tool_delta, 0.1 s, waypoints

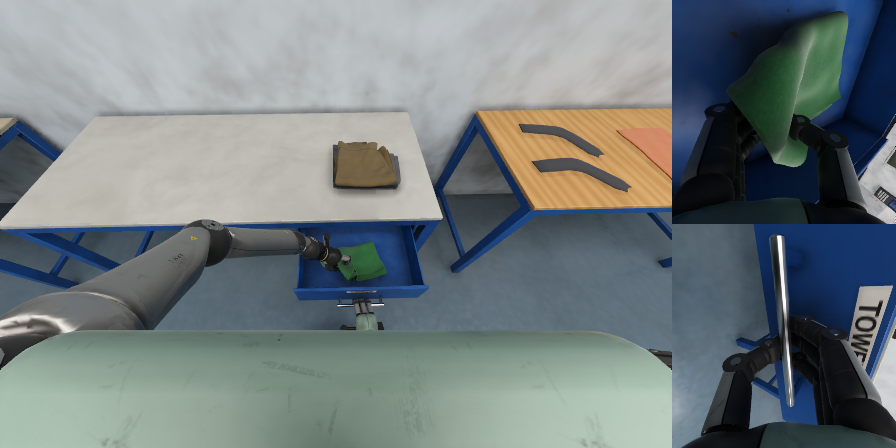R 94 915 199, -11 54 83, -1 -84 55, 0, tips 0 -2 142, 23 3 144, 0 9 147, -23 -2 142. L 37 896 359, 57 82 8, 82 -57 0, 7, tips 0 3 140, 23 -20 148, 0 -22 148, -23 -21 148. Base. Head 0 58. Camera 1563, 0 85 53, 100 0 0

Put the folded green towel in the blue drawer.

R503504497500500500500t500523485i500493497m500484492r500496497 L499495499500500500493t500485490i500505499m500517495r500506498 B500499500 E498500
